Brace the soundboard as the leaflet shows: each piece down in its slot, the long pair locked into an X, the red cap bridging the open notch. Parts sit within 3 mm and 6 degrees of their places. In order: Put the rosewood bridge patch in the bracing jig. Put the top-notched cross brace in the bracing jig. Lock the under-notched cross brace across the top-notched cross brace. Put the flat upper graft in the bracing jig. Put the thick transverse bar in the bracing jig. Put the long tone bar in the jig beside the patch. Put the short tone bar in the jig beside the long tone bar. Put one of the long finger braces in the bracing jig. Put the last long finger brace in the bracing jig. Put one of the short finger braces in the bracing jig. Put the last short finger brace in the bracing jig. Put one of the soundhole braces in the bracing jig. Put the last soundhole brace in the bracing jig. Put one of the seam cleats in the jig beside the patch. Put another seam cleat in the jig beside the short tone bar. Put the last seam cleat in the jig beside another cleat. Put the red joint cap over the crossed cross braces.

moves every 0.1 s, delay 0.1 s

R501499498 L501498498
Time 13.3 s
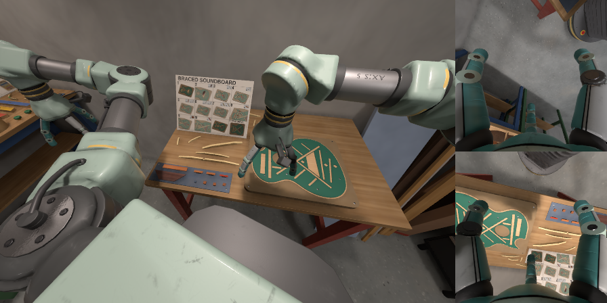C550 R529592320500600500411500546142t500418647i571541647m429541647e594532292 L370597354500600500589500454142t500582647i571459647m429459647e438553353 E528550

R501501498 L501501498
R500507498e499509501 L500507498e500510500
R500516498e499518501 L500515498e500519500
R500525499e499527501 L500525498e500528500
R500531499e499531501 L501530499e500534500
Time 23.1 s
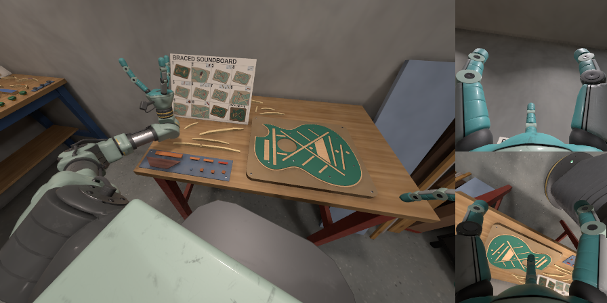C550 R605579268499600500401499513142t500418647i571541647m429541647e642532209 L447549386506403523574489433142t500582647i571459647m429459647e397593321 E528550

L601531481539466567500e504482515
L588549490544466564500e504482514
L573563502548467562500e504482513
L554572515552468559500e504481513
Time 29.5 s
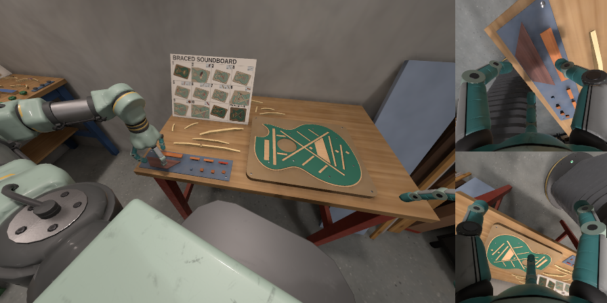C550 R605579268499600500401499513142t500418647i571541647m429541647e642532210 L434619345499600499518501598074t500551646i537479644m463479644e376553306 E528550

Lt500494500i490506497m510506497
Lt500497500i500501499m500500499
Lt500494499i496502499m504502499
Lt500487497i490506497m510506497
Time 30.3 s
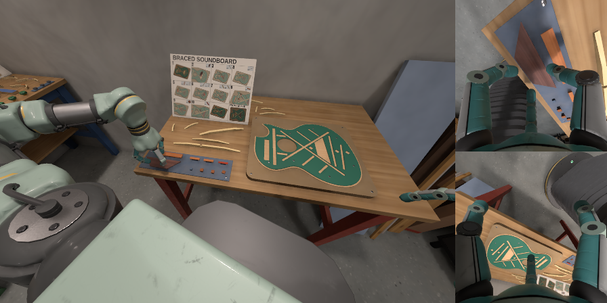C550 R605579268499600500401499513142t500418647i571541647m429541647e642532209 L434621344500600499518501598056t500538645i530483642m470483642e376553306 E528550

L498513497
L498514497m499500500
L499512498
L500509498
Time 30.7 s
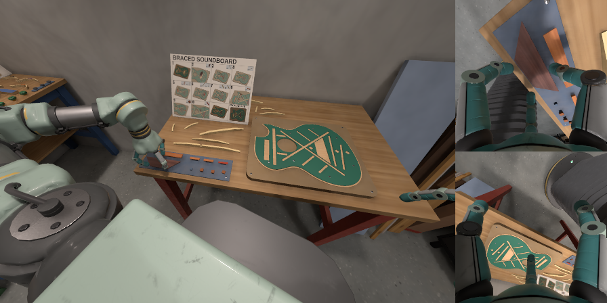C550 R605579268499600500401499513142t500418647i571541647m429541647e642532209 L434624344499600499518501598066t500541643i535480643m465479643e376553306 E528550

L500506498
L500504498
L500502498
L500501499
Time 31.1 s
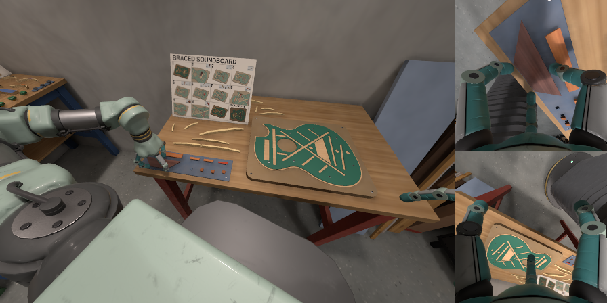C550 R605579268499600500401499513142t500418647i571541647m429541647e642532209 L434627344499600499518501598066t500541643i535480643m465480643e376553306 E528550

hold
hold
hold
L500500499t500496495i496502494m504502494
L500501499t500495494
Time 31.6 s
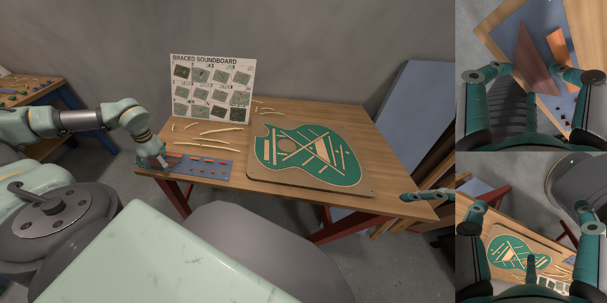C550 R605579268499600500401499513142t500418647i571541647m429541647e642532209 L434628344500600499518501598065t500541643i535480643m465480643e376554306 E528550

L500502499i498501497m503501497
L499502499t500495499i495503500m506503500
L499502499t500501501i499500499m501500499
Lt500498501i497502499m503502499
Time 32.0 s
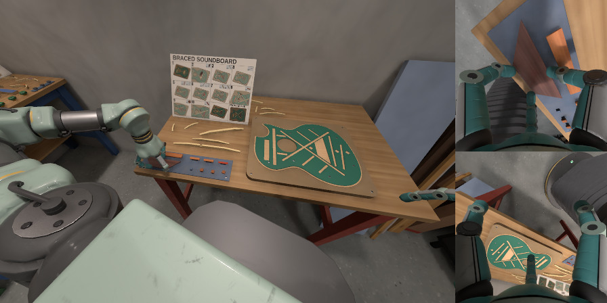C550 R605579268499600500401499513142t500418647i571541647m429541647e642532209 L434629344500600499518501598053t500534638i530483639m471483638e376554307 E528550

Lt500494500i491506495m509506495
Lt500487496i484510491m516510491
Lt500489496i487508493m512508493
L500501500t500491495i491507492m509508492
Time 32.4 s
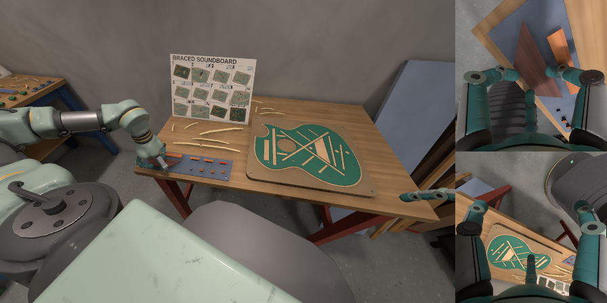C550 R605579268499600500401499513142t500418647i571541647m429541647e642532210 L433629344500600499518501598042t500535639i521485634m479485634e376554307 E528550

Lt500490491i497505496m503505496
Lt500491491i501503498m500503498
Lt500491493i503502501m498502501
hold
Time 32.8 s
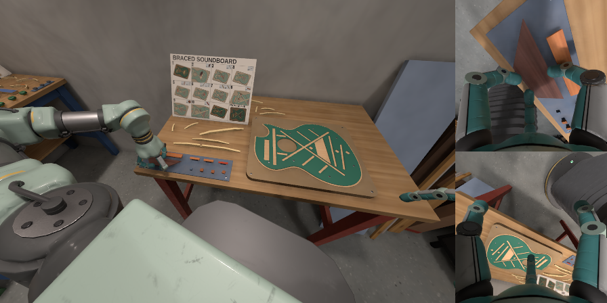C550 R605579268499600500401499513142t500418647i571541647m429541647e642532209 L433629344500600499518501598041t500537636i519485630m482485630e376554307 E528550

Li502503500m498504500
hold
L500497499
L500495499i501504500m499504500
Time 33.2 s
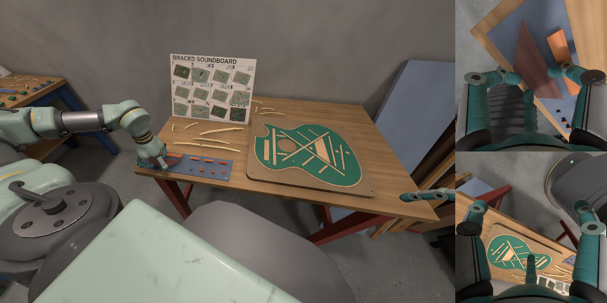C550 R605579268499600500401499513142t500418647i571541647m429541647e642532209 L433629344500600499518501598042t500537635i519484631m481484631e376554307 E528550

L500491498
L500488498
L500484498
L501482499
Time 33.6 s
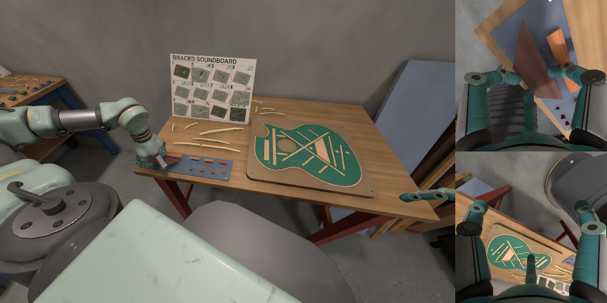C550 R605579268499600500401499513142t500418647i571541647m429541647e642532209 L433627344499600499518501598042t500537635i519484631m481484631e376553306 E528550

L500483499
L500486499
L500490499
hold
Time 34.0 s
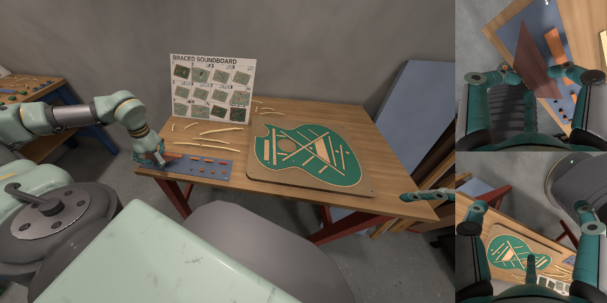C550 R605579268499600500401499513142t500418647i571541647m429541647e642532209 L433622344500600499518501598042t500537635i519484631m481484631e375553305 E528550

L500497499
hold
hold
L500483499501500500500
L499469498e499500498
